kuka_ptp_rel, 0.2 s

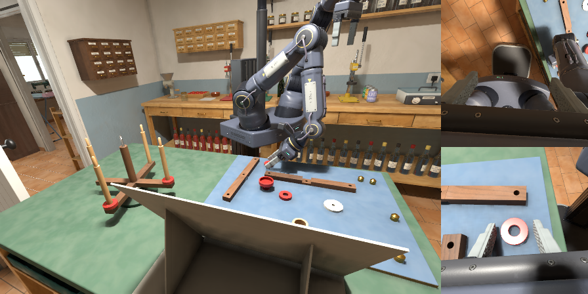R joints -27 60 -38 114 -11 55 -21, 272 -273 27, -61 -36 -71, -51 86 0, 56. L joints -46 27 2 60 -15 108 45, 378 -7 469, 0 0 -100, 0 -100 0, 110. Torso joints 593. Base. Camera 766 -880 459, -74 53 -42, 61 79 -7

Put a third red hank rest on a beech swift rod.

R: PTP_REL {A1 0.09, A2 -0.01, A3 0.00, A4 -0.21, A5 -0.01, A6 0.18, A7 -0.06}
R: GRIP(15.8)
